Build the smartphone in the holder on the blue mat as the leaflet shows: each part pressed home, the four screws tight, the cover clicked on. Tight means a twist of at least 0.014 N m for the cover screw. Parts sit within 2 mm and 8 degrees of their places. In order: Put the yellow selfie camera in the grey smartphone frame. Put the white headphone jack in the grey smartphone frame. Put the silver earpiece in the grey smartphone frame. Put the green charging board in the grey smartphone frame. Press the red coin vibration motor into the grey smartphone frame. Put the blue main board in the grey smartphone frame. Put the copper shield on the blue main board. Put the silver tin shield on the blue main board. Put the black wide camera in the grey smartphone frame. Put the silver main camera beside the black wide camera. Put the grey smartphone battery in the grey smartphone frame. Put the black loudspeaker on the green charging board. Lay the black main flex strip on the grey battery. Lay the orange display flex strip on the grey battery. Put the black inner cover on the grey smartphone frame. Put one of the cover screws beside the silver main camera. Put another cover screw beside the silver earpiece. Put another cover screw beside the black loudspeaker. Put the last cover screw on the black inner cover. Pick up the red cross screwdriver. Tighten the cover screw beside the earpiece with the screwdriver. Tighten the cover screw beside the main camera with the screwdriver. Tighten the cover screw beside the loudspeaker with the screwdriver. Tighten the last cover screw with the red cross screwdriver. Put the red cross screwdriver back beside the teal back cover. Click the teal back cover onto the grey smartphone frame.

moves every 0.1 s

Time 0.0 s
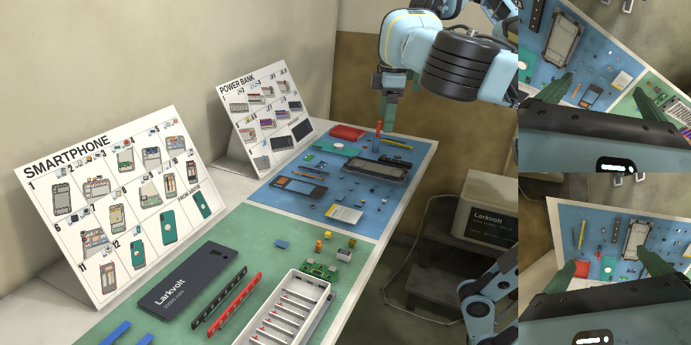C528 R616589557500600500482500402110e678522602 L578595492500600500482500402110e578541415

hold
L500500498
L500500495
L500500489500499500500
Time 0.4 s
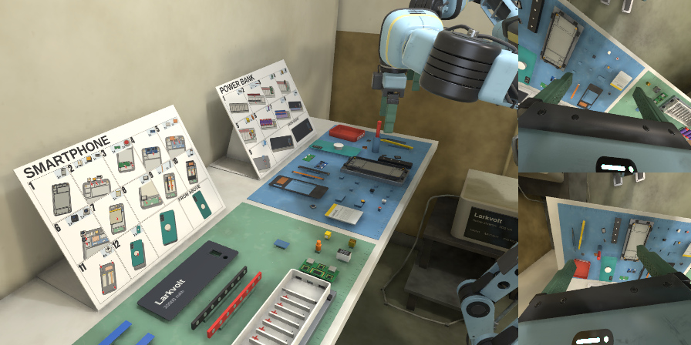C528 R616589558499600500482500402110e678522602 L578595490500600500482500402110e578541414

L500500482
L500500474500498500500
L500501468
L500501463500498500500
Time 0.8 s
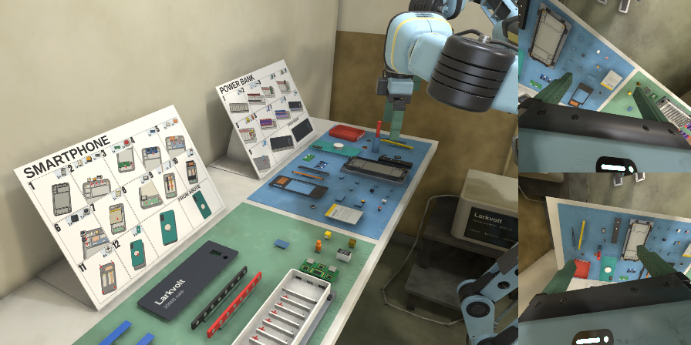C528 R616589557499600500482500402110e678522602 L578595478500600500484500401110e577541403

L501501459500497500500
L501501457500497500500
L500502457499497499500e508500458
L500502457499497499500
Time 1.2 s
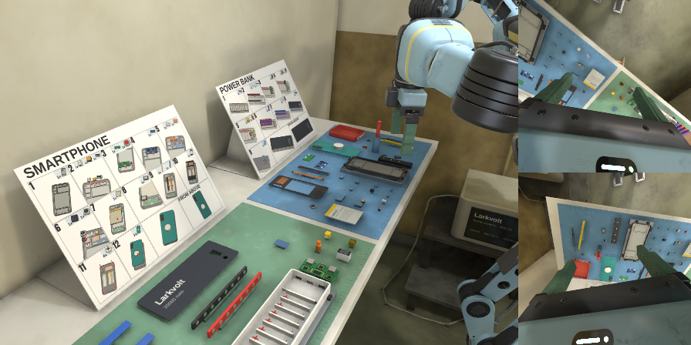C528 R616589557499600500482500402110e678522602 L578595460500600500489500401110e579542385

L501502457500497500500
L503504458500497500500
L503501457499497500500
L504501458499497499500
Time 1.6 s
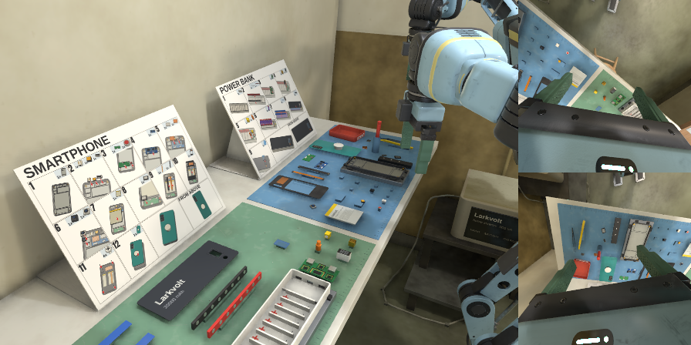C528 R616589557499600500482500402110e678521602 L579596441500600500493500400110e586544366

L506502459500497499500e522503461
L507503460500497500500
L508503459
L508500459499498500500
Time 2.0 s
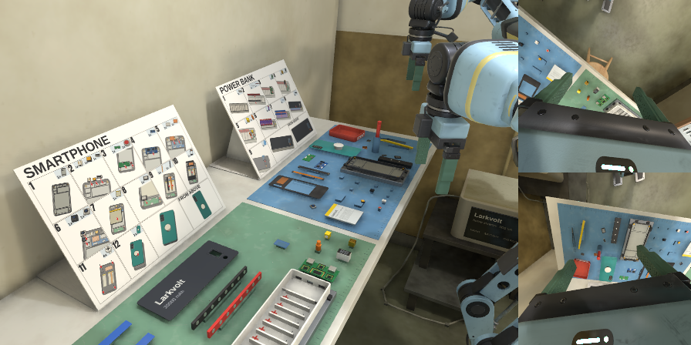C528 R616589557499600500482500402110e678522602 L582597423500600501497501400110e597547349

L510502458499497499500
L511501459500497500500
L511501459500497500500e539507470
L511502459499497500500
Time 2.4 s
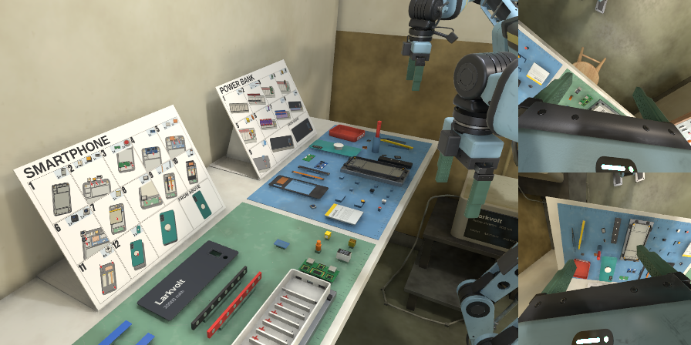C528 R616589557499600500482500402110e678522602 L587598405500600501502501400110e612551335

L511503460499497500500
L510503462500497499500
L510502464500497499500
L509501468
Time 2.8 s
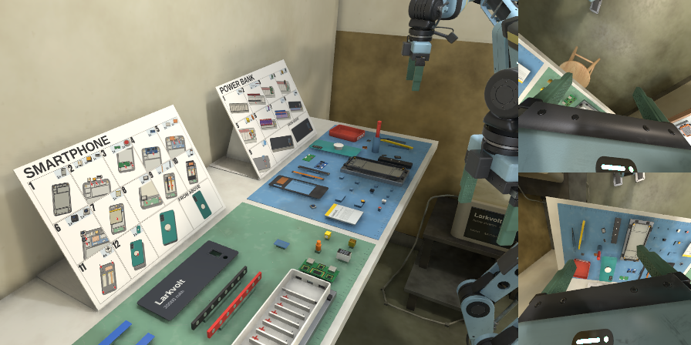C528 R616589557499600500482500402110e678522602 L592599388500600501506501400110e631556325

L507501473499498500500
L504501481
L503500488
L501500493
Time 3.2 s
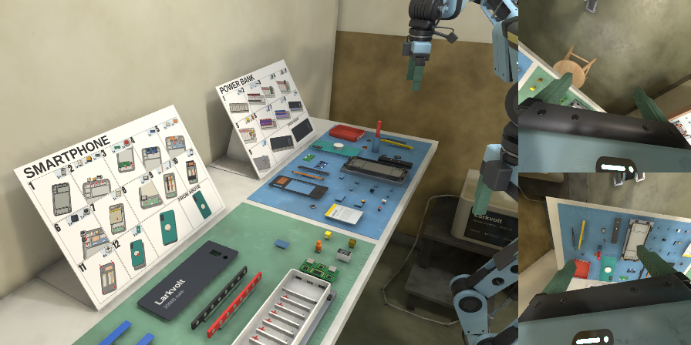C528 R616589557499600500482500402110e678522602 L593599381500600500507500400110e641558322

hold
L500500500
hold
hold
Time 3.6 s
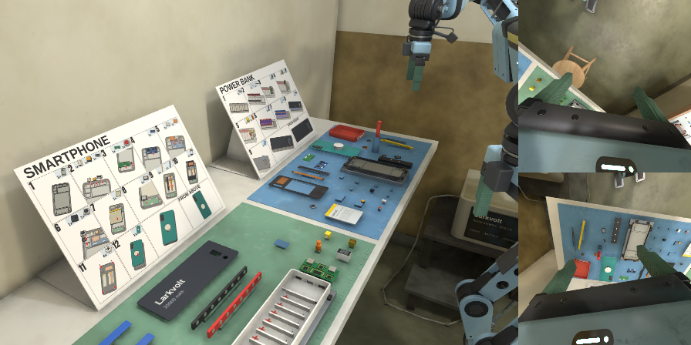C528 R616589557499600500482500402110e678522602 L593599381500600500507500400110e641558322

L500500500 B501502500
B503507500
B505515500
B507522500
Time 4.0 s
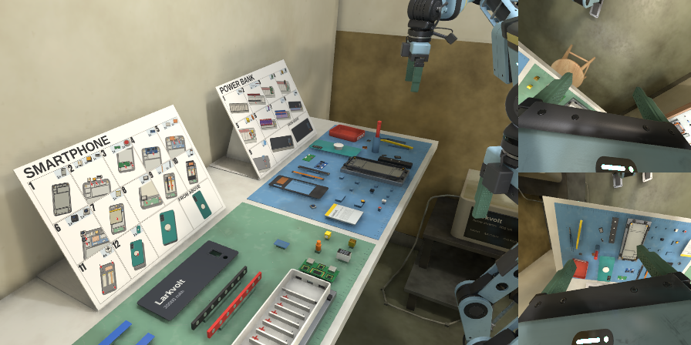C528 R614589554499600500482500402110e676522599 L591599377500600500507500400110e639558319

B509528500
B510531500
B511532501
B511532501
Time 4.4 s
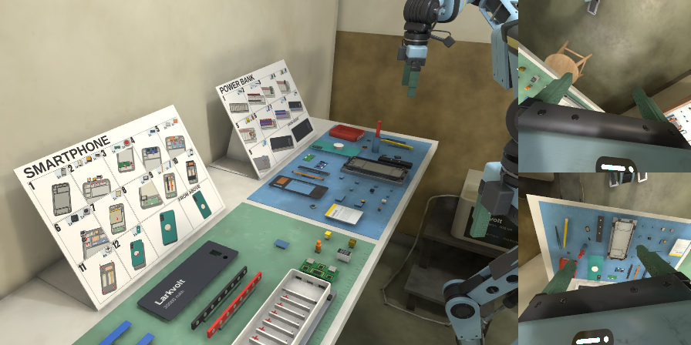C528 R607589541499600500482500402110e670522587 L584599364500600500507500400110e633558307

B511531500
B509527500
B507522500
B505515500
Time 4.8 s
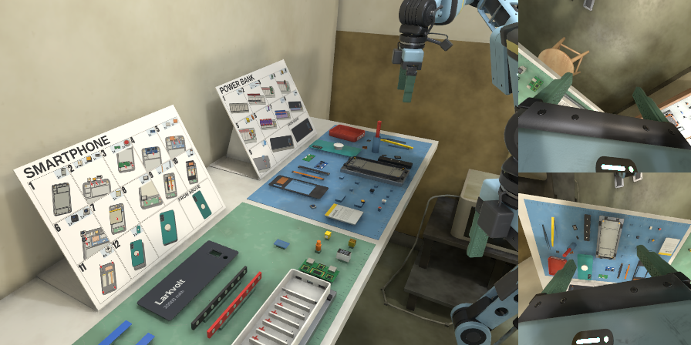C528 R601589530500600500482500402110e663522576 L578600353500600500507500400110e627558296

B503508500
hold
hold
hold
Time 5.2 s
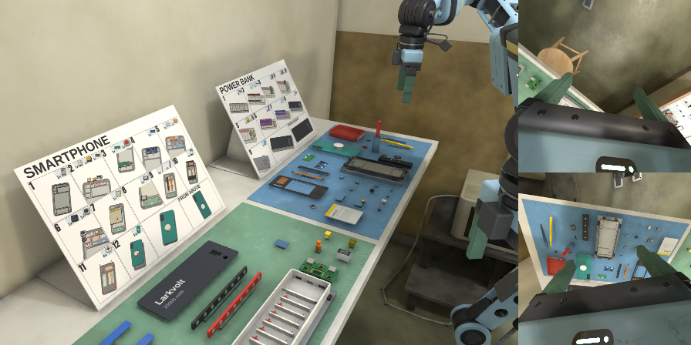C528 R600589530499600500482500402110e662522574 L578599353500600500507500400110e626558294

hold
hold
hold
R500500501
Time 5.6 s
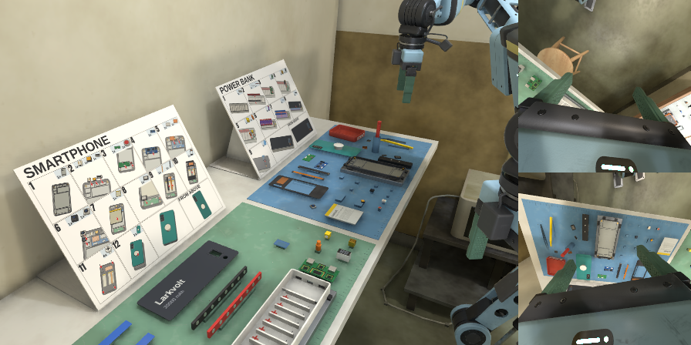C528 R600589530500600500482500402110e662522575 L578599353500600500507500400110e626558294

R500501503500502500500
R500501506499503501500
R500502509498504501500
R501503512498506501500e512511505
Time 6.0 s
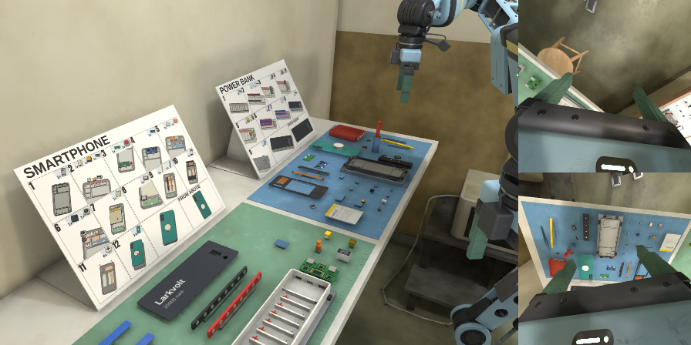C528 R600590533498600498477498403110e664525576 L578599353500600500507500400110e626558294

R501504513498507502500
R501505514497508502500e514517507
R501508515496509501500
R501511515495509501500e514525507
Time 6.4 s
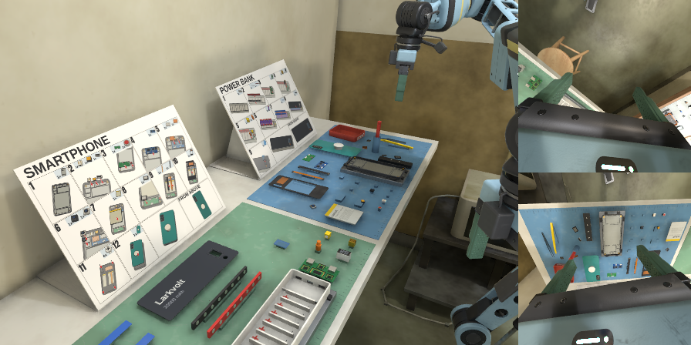C528 R601593539496600493465492407110e670533579 L578599353500600500507500400110e626558294

R501514513495509501500
R500516510494509501500e511534507
R498519507493509501500
R496522503493507500500e503539505
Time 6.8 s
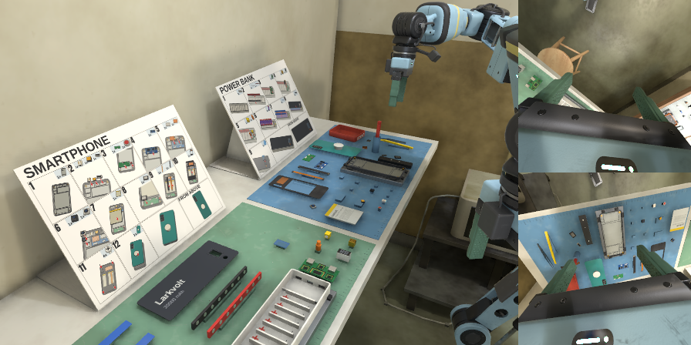C528 R600600543492598484453482413110e675548582 L578599353500600500507500400110e626558294

R494523498492505499500e497538503
R491525492492504499500e493541502
R488525486493503499500e486543499
R486526479493501498500e478543497
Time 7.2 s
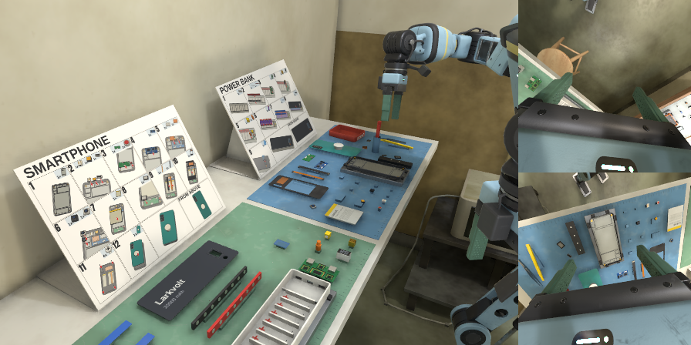C528 R596611539493596473448473419110e672566583 L578599353500600500507500400110e626558294

R483521475495498499500e473537495
R482524469496496497500e467537493
R480517466497494498500e463529490
R480515463498493499500e460524488
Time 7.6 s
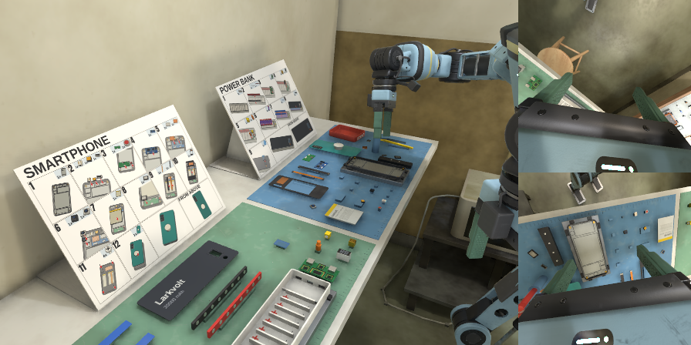C528 R588620525499594467453470417110e657581579 L578599353500600500507500400110e626558294

R481513461500492499500e458520486
R482510461503491500500e456514484
R482507462504490500500e455508482
R484505463505490500500e456503481
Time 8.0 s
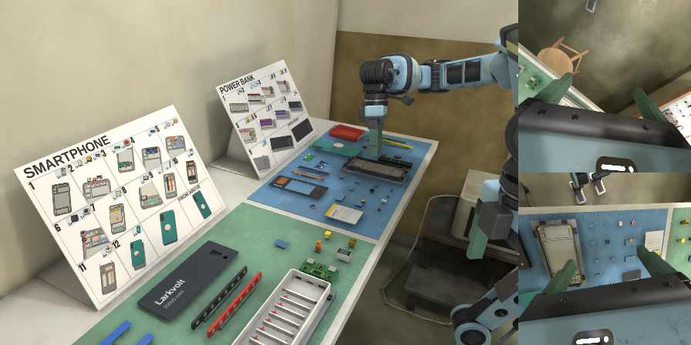C528 R580624508504596471465474410110e638588573 L578599353500600500507500400110e626558294

R486503466507490501500e459498481
R487502470508491502500e462495481
R489501473508491503500e465493481
R490499477508492503500e469490482
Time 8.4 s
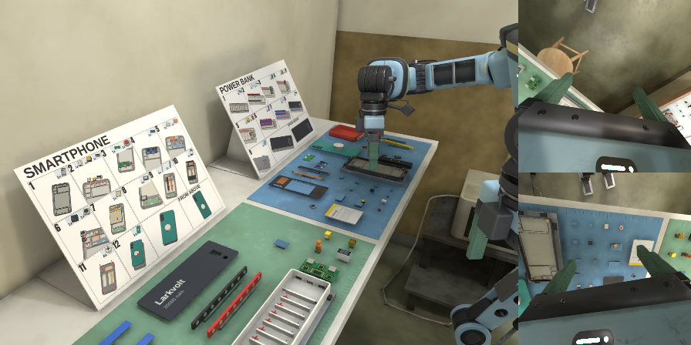C528 R574625495504599484479485403110e621586564 L578599353500600500507500400110e626558294

R491499481508493503500e473489483
R492499484508493503500e477489484
R494499487507494502500
R495498490506496502500e484490489
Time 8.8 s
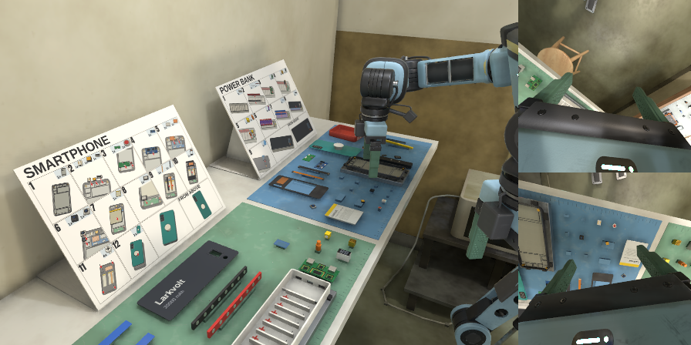C528 R571624488502600496489496401110e610582557 L578599353500600500507500400110e626558294

R496500493505497502500
R497499495503498502500
R499499498502499501500
hold
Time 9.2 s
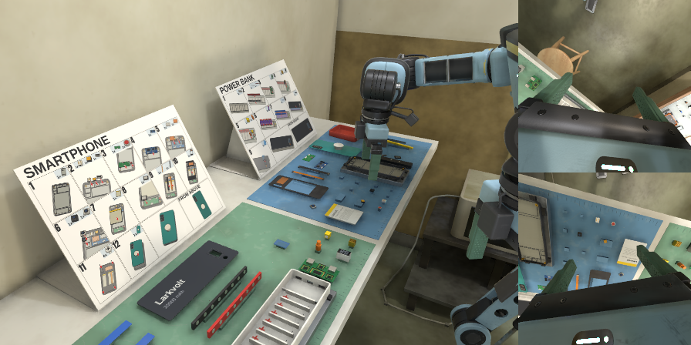C528 R570624487500600500491500400110e607580554 L578599353500600500507500400110e626558294

R500500500
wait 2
R500502500500500500460
R500504500500500500460
R500507500500500500460
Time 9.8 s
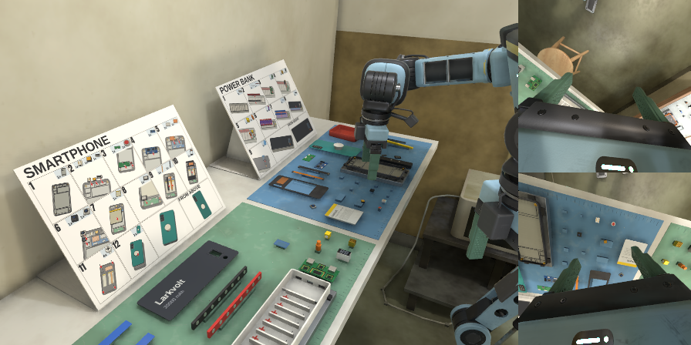C528 R570625487500600500491500400085e607580554 L578599353500600500507500400110e626558294

R500510500500500500460
R500514500500500500460
R500518500500500500460
R500521499499500500469
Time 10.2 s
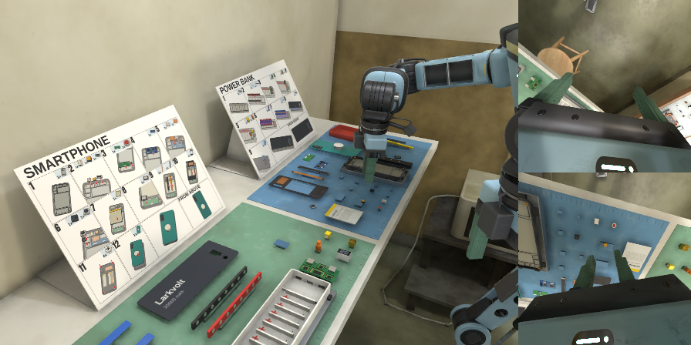C528 R570632487500600500491500400027e607583554 L578599353500600500507500400110e626558294

R499523500
R499524500
R500523500
R500521499
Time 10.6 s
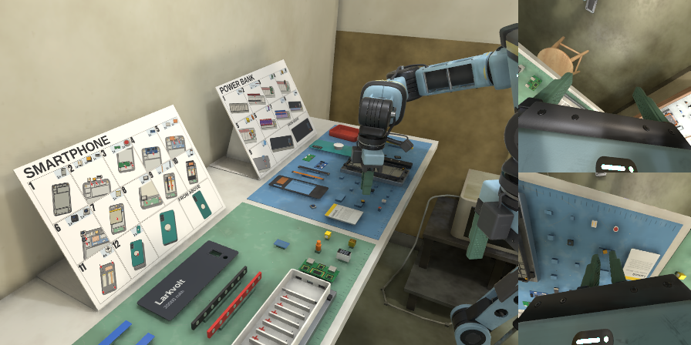C528 R570642487500600500491500400018e609588553 L578599353500600500507500400110e626558294

R500518500
R500515500
R500512500
R500509500
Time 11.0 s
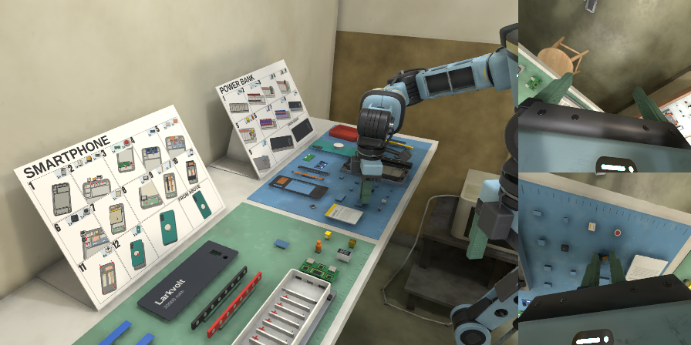C528 R570648487500600500491500400018e610591553 L578599353500600500507500400110e626558294

R500504500
R500501500
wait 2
R500501500
R500501501
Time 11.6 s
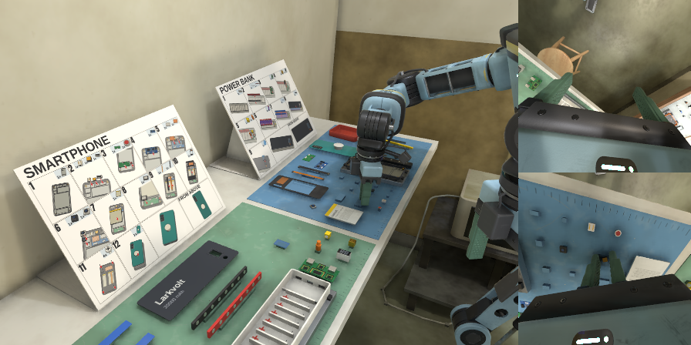C528 R570649487500600500491500400018e610591552 L578599353500600500507500400110e626558294

R500501501501501500500
hold
R501501500
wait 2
R500501500500500500496
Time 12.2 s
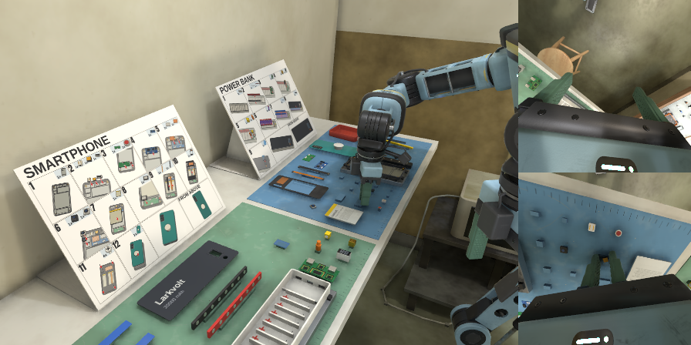C528 R570649487499600500490500400018e610591552 L578599353500600500507500400110e626558294

hold
R500501500500500500496
R500501500500500500496
hold
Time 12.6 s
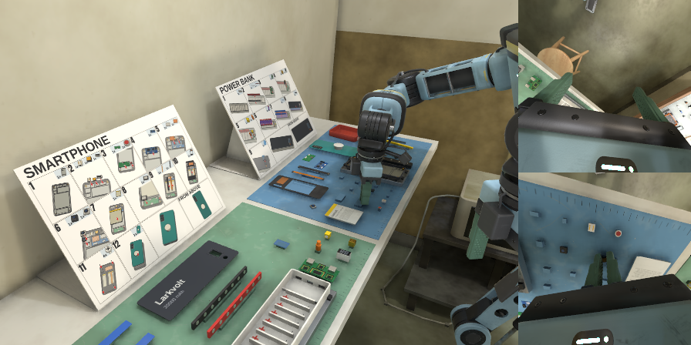C528 R570649487499600500490500400009e610591552 L578599353500600500507500400110e626558294

R500501500500500500497
hold
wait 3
R500501500500500500505
hold
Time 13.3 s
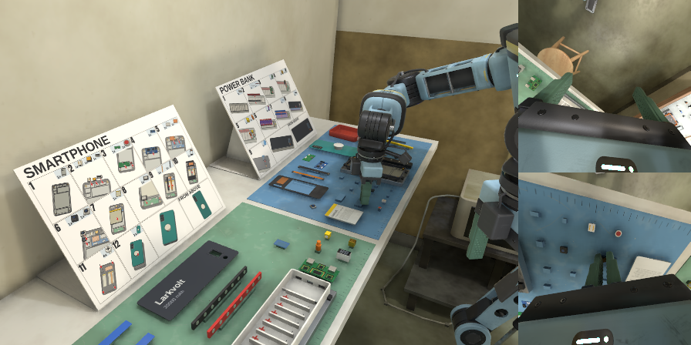C528 R570649487499600500490500400008e610591552 L578599353500600500507500400110e626558294

hold
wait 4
R501501500
R501500499
R502500499
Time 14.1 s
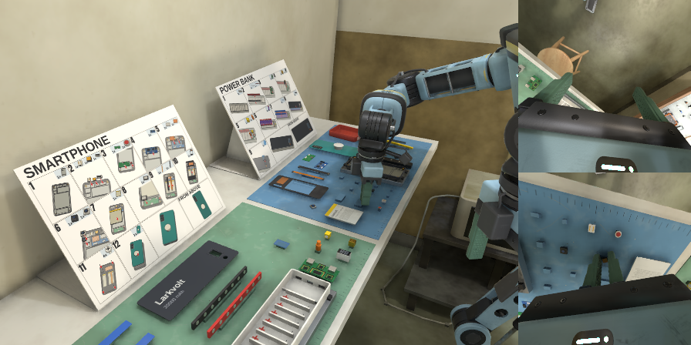C528 R570649486499600500490500400013e610591552 L578599353500600500507500400110e626558294

hold
hold
hold
R500500501500500499496
hold
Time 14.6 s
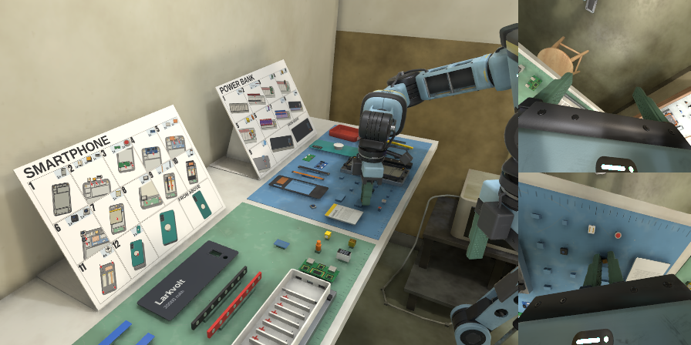C528 R571649487500600500490500400009e610591552 L578599353500600500507500400110e626558294

R500500500500500500497
hold
hold
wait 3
R500497500
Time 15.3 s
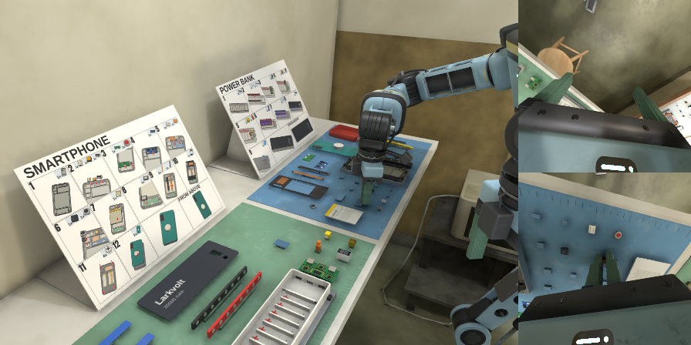C528 R571649487500600500490500400008e610591552 L578599353500600500507500400110e626558294

R500494500
R500490500
R500486501
R500482506500502500500
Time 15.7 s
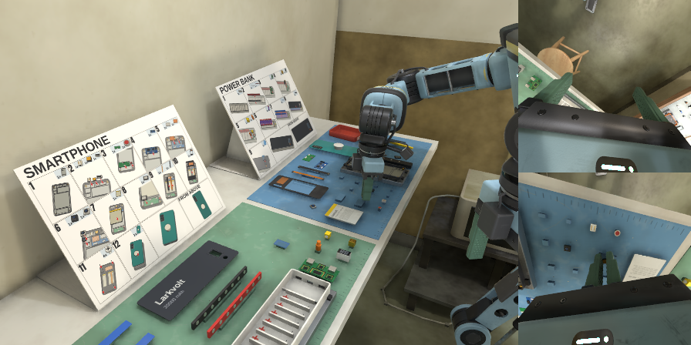C528 R571645487500600500490500400008e610589553 L578599353500600500507500400110e626558294

R501481513500504500500
R502487522500506500500
R502494530500508500500
R503499534500509500500
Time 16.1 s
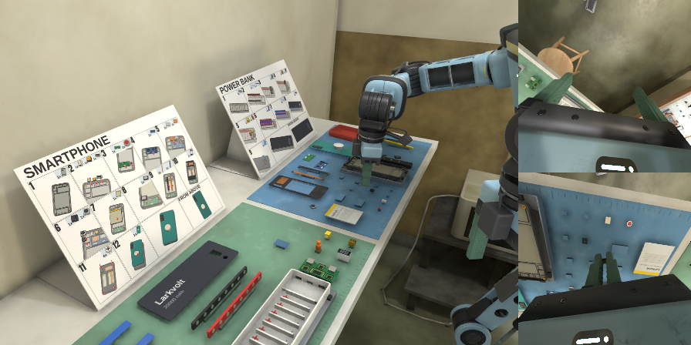C528 R571639496500600500482500402008e615586559 L578599353500600500507500400110e626558294

R503500535500509500500
R502501535500509500500
R501500536500509500500e522489518
R502499535500509499500
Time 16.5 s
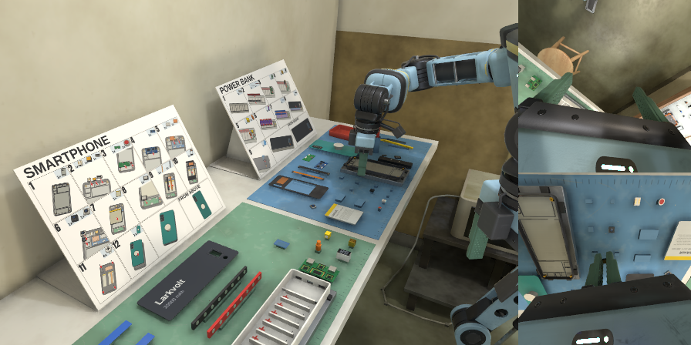C528 R572639511499600500468500405008e625582568 L578599353500600500507500400110e626558294

R502499535500509500500
R503500536500509500500
R503500536500509500500
R502501536500508500500
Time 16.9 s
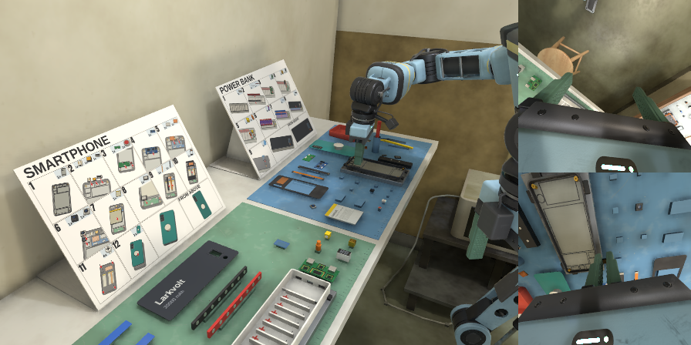C528 R574639527500600500455500410008e635579574 L578599353500600500507500400110e626558294

R501502534500508500500
R501504530500506500500
R501508523
R501512514
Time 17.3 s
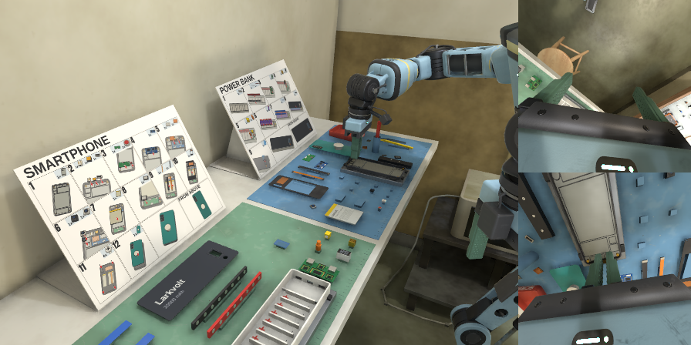C528 R574641540500600500448500414008e641577577 L578599353500600500507500400110e626558294

R501514505
R500511500
R499507499
hold
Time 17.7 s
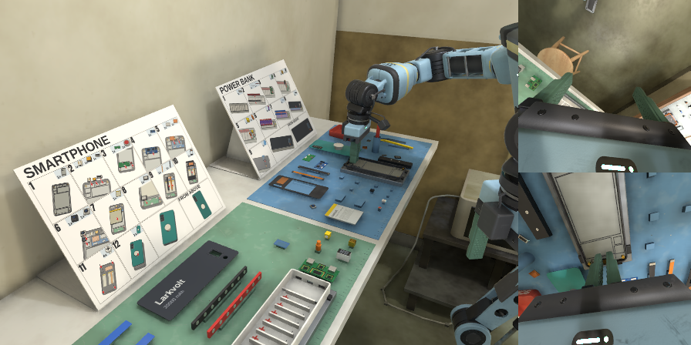C528 R574646541500600500448500414008e642578577 L578599353500600500507500400110e626558294

hold
hold
R501501500
hold
R500501501
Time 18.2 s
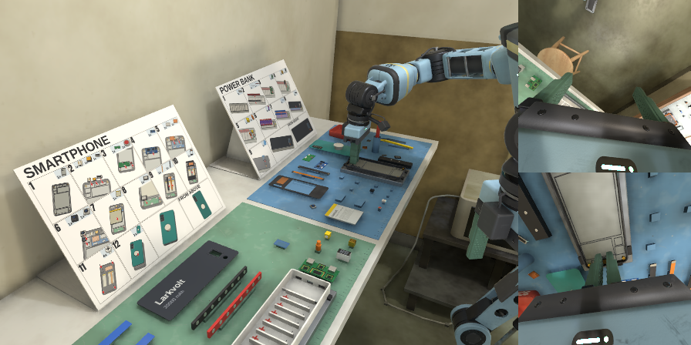C528 R574646541500600500448500414008e642579577 L578599353500600500507500400110e626558294

R500501501
hold
R500501499
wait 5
R501502500
hold
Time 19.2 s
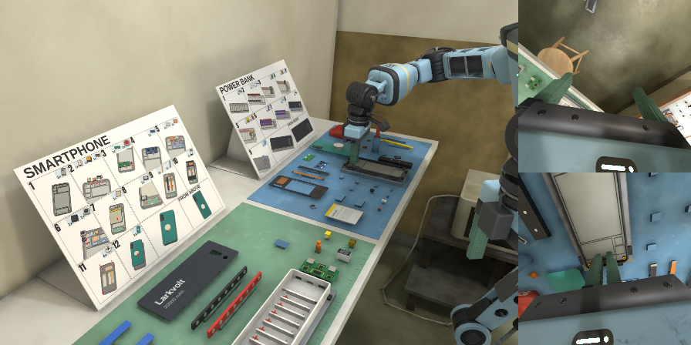C528 R574646541499600500448500414008e642579577 L578599353500600500507500400110e626558294

hold
hold
R501503500
hold
R501504500
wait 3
R501503500500500500505
hold
hold
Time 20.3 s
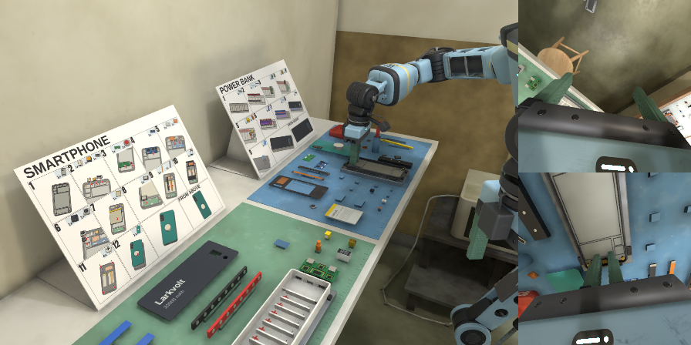C528 R574646541499600500448500414013e642579577 L578599353500600500507500400110e626558294

hold
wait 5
R501502501500500499500
R501500501
R501498501
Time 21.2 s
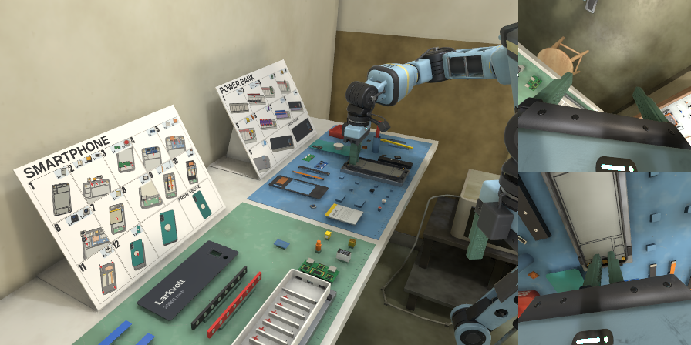C528 R574646541500600500449500414013e642579577 L578599353500600500507500400110e626558294

R500496501
R500494500
R500494500
R500496501500500500496
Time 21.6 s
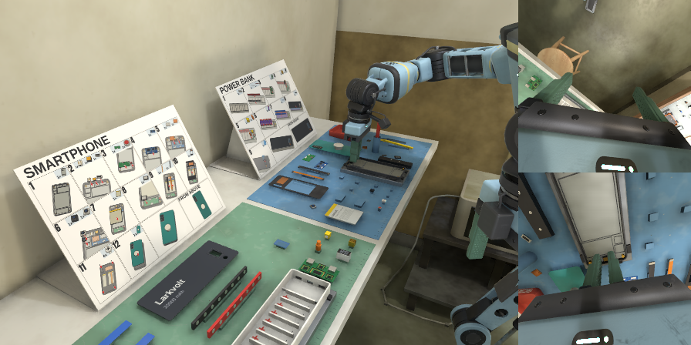C528 R574644541500600500448500414013e642578577 L578599353500600500507500400110e626558294

R499497501
R499498500500500500497
hold
R500500500500500500497
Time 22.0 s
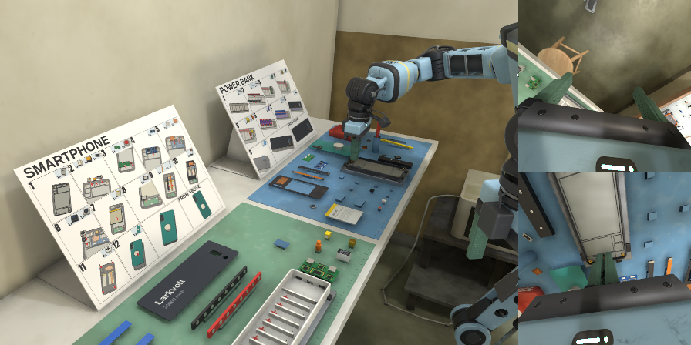C528 R574643541500600500449500414000e642578577 L578599353500600500507500400110e626558294

hold
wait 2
R500501500
R500502500
R500503500
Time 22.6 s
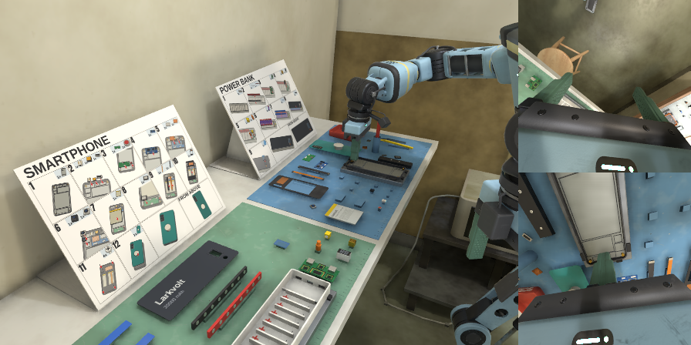C528 R574644541500600500448500414000e642578577 L578599353500600500507500400110e626558294

R500503500
R500503501
R500503501
hold
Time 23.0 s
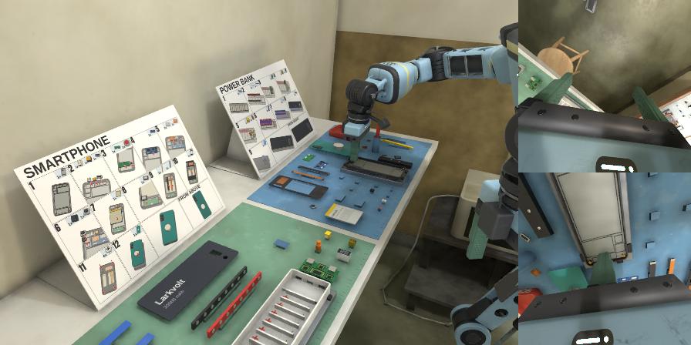C528 R574645542500600500449500414000e642578577 L578599353500600500507500400110e626558294

R500501499
hold
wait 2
R500501499
hold
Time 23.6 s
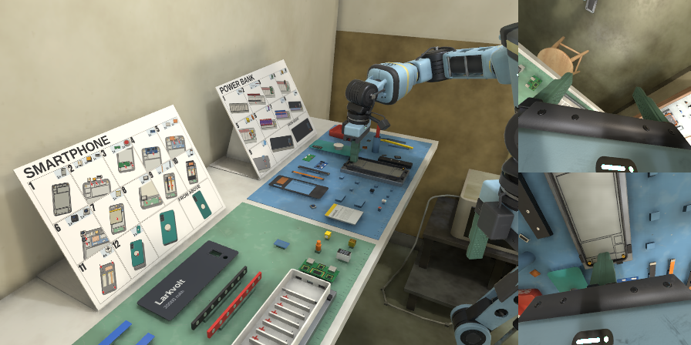C528 R574645541500600500449500414000e642578577 L578599353500600500507500400110e626558294

hold
R500501500
hold
hold
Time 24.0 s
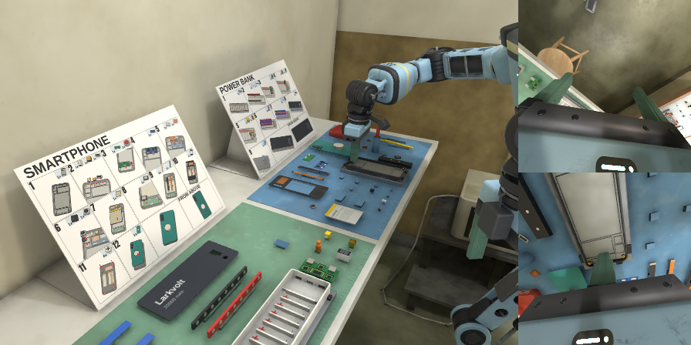C528 R574645541500600500449500414000e642578577 L578599353500600500507500400110e626558294

hold
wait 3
R499501501
hold
hold
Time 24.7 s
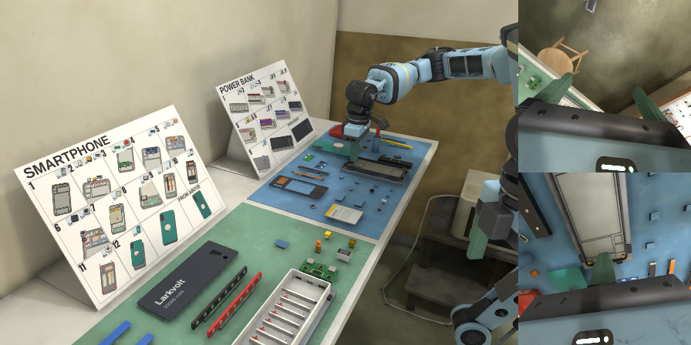C528 R574646541500600500449500414000e642579577 L578599353500600500507500400110e626558294

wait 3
R499500500
R499501500
R499502500
R500503500
hold
